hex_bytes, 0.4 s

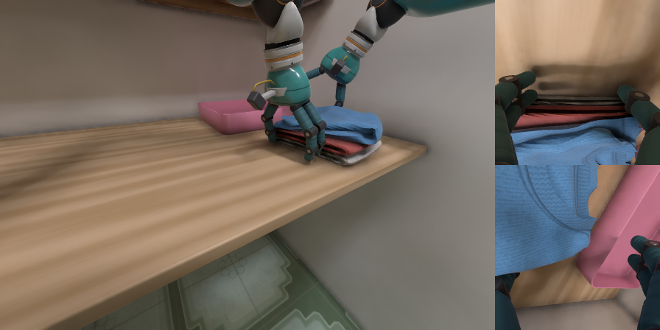R 180 78 518, -42 85 32, -79 -51 33, 119, tips 0 -68 145, 12 67 147, -12 67 147. L 91 129 342, 22 96 15, -60 1 80, 93, tips 0 56 145, 12 -55 147, -12 -55 147. Base. Head 2 28. Camera 953, 0 47 88, 100 0 0

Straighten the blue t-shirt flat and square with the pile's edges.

78F7D37FB8008008000FE80080280C8008008008008008008008008008008008003F7800800800800800800800800800800800800800800
